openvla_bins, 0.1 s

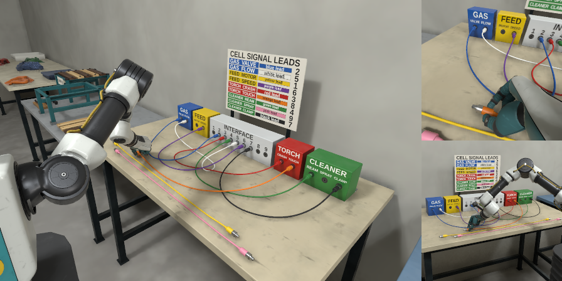R -325 54 1240, -31 62 72, 80 -24 55, 3, tips 15 34 124, 16 60 125, 7 45 63, -10 42 56, -22 42 51. Base. Camera 587, 1 -91 -42

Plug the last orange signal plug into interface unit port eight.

128 128 128 128 128 128 0 128 124 129 128 131 129 128 128 128 128 128 128 128 128 128 128 128 128
